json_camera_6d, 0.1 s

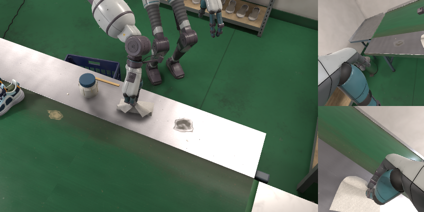R -110 -21 1416, -2 56 83, -36 77 -53, 0, tips 22 48 152, 25 68 153, 9 56 79. L 223 -376 1474, -4 60 80, -37 -75 55, 119, tips 22 14 152, 30 -130 154, 6 -130 154. Camera 1997, 4 -60 -80
{"right": {"position": [-0.110, -0.021, 1.416], "rotation": [0.934, 0.306, -0.183, -0.356, 0.768, -0.532], "gripper": 0.000, "thumb": [0.022, 0.048, 0.152], "index": [0.025, 0.068, 0.153], "middle": [0.009, 0.056, 0.079]}, "left": {"position": [0.223, -0.376, 1.474], "rotation": [-0.928, 0.275, -0.251, -0.370, -0.752, 0.546], "gripper": 0.119, "thumb": [0.022, 0.014, 0.152], "index": [0.030, -0.130, 0.154], "middle": [0.006, -0.130, 0.154]}}

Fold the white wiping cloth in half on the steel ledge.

{"right": {"position": [-0.106, -0.022, 1.441], "rotation": [0.937, 0.300, -0.178, -0.349, 0.811, -0.471], "gripper": 0.000, "thumb": [0.022, 0.055, 0.150], "index": [0.026, 0.060, 0.151], "middle": [0.009, 0.056, 0.079]}, "left": {"position": [0.223, -0.375, 1.474], "rotation": [-0.928, 0.274, -0.250, -0.369, -0.752, 0.546], "gripper": 0.119, "thumb": [0.022, 0.014, 0.152], "index": [0.030, -0.130, 0.154], "middle": [0.006, -0.130, 0.154]}}
